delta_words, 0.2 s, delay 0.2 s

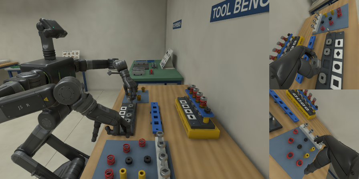R -99 338 439, 0 100 0, 98 0 22, 96, tips 15 -12 123, 23 106 124, 6 106 125, -10 40 66, -21 39 60. L -48 391 905, 1 100 1, -59 -1 81, 33, tips 15 -23 124, 25 -71 125, 6 -72 125, -10 -43 56, -22 -42 51. Base. Camera 1359, -1 35 94, 100 4 0

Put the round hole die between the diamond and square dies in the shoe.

R away 1t500500500i500500500r500500501l500500500 L left 4 down 65 near 16 tipnear 1 cw 12 close 15t502468488i497517495m500517494r499500500l501501500 B500500500
